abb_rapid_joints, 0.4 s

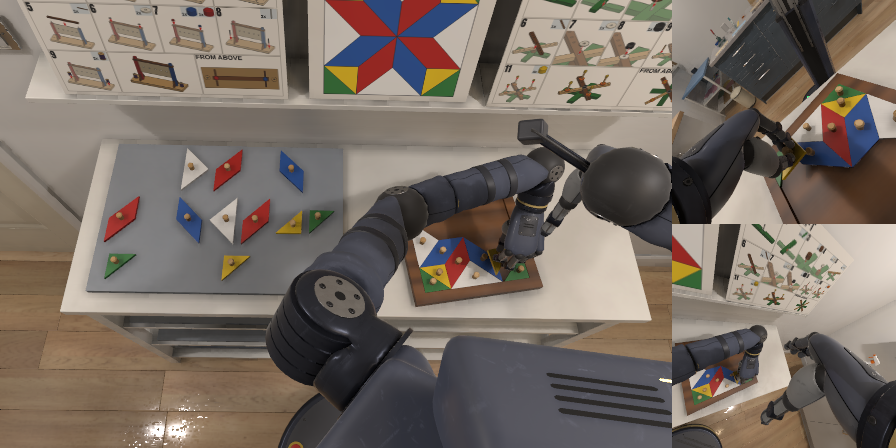R joints 116 5 -84 104 -99 98 -83, 433 85 465, 0 0 -100, 100 0 0, 96, tips 15 -12 123, 21 106 124, 4 106 125, -13 107 122, -28 104 102. L joints 52 12 -53 52 78 -104 -115, 516 95 76, 0 0 -100, 84 54 0, 6, tips 15 -35 124, 24 -55 125, 7 -57 126, -10 -40 63, -21 -39 57. Torso joints 834. Base. Camera -24 141 1057, 33 25 -91, 65 -76 3
T_ROB_R: MoveAbsJ [116.0,5.5,-83.7,103.9,-99.4,97.7,-82.8], vmax, fine, tool0;
T_ROB_R: g_MoveTo 96.0;
T_ROB_R: Set_thumb [14.9,-12.0,123.1];
T_ROB_R: Set_index [21.1,105.6,124.2];
T_ROB_R: Set_middle [3.9,106.2,125.3];
T_ROB_R: Set_ring [-12.6,106.7,121.6];
T_ROB_R: Set_little [-28.2,104.3,102.2];
T_ROB_L: MoveAbsJ [52.4,11.9,-52.6,52.1,78.2,-103.6,-115.3], vmax, fine, tool0;
T_ROB_L: g_MoveTo 6.1;
T_ROB_L: Set_thumb [15.3,-34.8,124.4];
T_ROB_L: Set_index [24.1,-54.5,125.1];
T_ROB_L: Set_middle [6.7,-57.2,125.5];
T_ROB_L: Set_ring [-9.6,-40.5,63.1];
T_ROB_L: Set_little [-21.3,-39.3,56.8];
Set_torso [834.1];
Set_base [0.0,0.0,0.0];

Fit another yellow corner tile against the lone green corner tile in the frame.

T_ROB_L: MoveAbsJ [56.8,5.6,-56.2,39.0,78.2,-101.7,-122.6], vmax, fine, tool0;
T_ROB_L: g_MoveTo 0.0;
T_ROB_L: Set_thumb [15.1,-37.6,123.7];
T_ROB_L: Set_index [23.8,-53.3,125.5];
T_ROB_L: Set_middle [6.6,-55.0,124.8];
T_ROB_L: Set_ring [-9.7,-40.5,63.4];
T_ROB_L: Set_little [-21.0,-39.3,57.1];
Set_base [0.0,0.1,0.0];
